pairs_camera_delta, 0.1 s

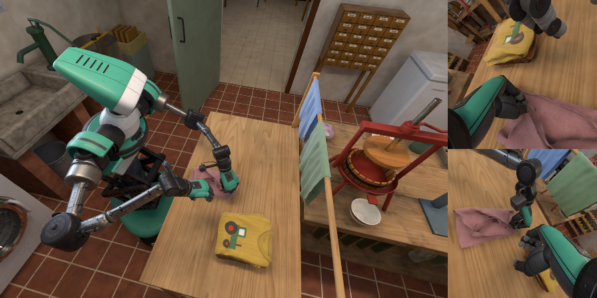R -102 196 860, -5 65 76, 89 -32 33, 30, tips 15 24 124, 21 69 125, 4 69 126, -12 70 121, -28 72 109. L 3 201 1007, -14 52 84, -52 -76 39, 0, tips 13 -36 126, 19 -51 126, 3 -48 126, -13 -47 122, -28 -49 109. Base. Camera 1732, 5 -64 -76

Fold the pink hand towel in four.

R: position x=+0 y=+0 z=+0 grip=+1 thumb thumb_x=+0 thumb_y=-1 thumb_z=+0 index index_x=+0 index_y=+0 index_z=+0 middle middle_x=+0 middle_y=+0 middle_z=+0 ring ring_x=+0 ring_y=+0 ring_z=+0 little little_x=+0 little_y=+1 little_z=+0 | L: position x=+0 y=+0 z=+0 rotation rx=-0.1 ry=+0.1 rz=+0.0 thumb thumb_x=+4 thumb_y=-24 thumb_z=-9 index index_x=+1 index_y=+13 index_z=-5 middle middle_x=+1 middle_y=+6 middle_z=-3 ring ring_x=+0 ring_y=+0 ring_z=+0 little little_x=+0 little_y=+0 little_z=+0 | base forward=+0 left=+0 turn_left=+0.0
